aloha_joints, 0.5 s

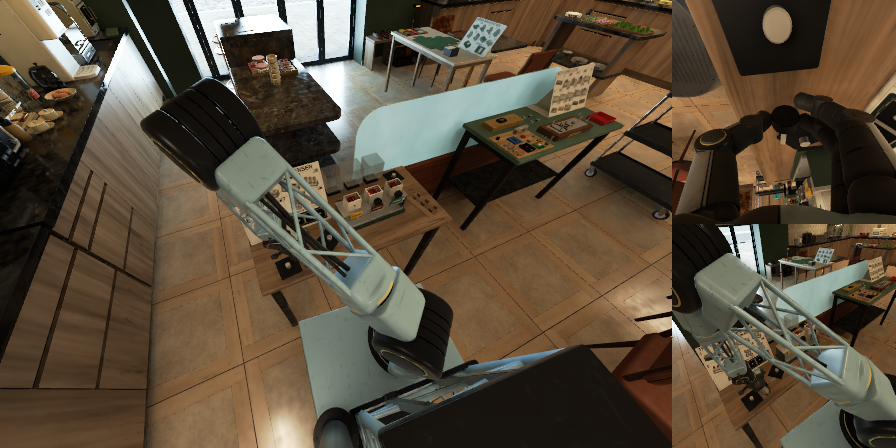R joints -46 46 -16 128 134 -16 -105, 518 157 56, 16 -35 -92, 99 10 14, 34, tips 0 -28 175, 30 21 176, 0 29 178, -30 95 176. Torso joints 555. Base. Camera 11 182 937, 57 -18 -80, -30 -96 0
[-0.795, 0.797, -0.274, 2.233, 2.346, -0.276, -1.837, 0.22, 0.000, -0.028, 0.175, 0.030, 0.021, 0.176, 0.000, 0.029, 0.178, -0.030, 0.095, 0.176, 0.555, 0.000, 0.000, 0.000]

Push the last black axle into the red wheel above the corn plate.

[-0.601, 0.708, -0.161, 2.261, 2.290, -0.332, -2.148, 0.12, 0.000, -0.017, 0.172, 0.030, 0.018, 0.175, 0.000, 0.015, 0.174, -0.030, 0.095, 0.176, 0.555, 0.000, 0.000, 0.000]
